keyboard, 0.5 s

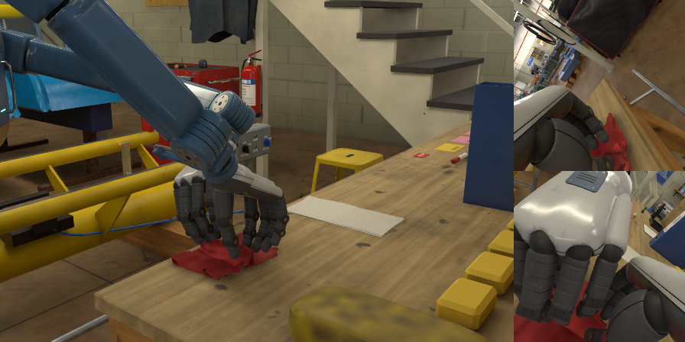R -31 438 986, 1 100 2, 62 -2 78, 24, tips 21 44 177, 30 89 178, 6 90 178, -18 90 173, -39 92 155. L -106 436 1045, 19 94 -27, 64 9 77, 22, tips 21 -45 177, 30 -88 178, 5 -88 178, -18 -89 173, -39 -91 155. Camera 1345, 0 28 96, 100 1 0

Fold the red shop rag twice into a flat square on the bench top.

R> a7 r22 s19 k1 j1 x1 L> d3 r23 w19 q2 j1
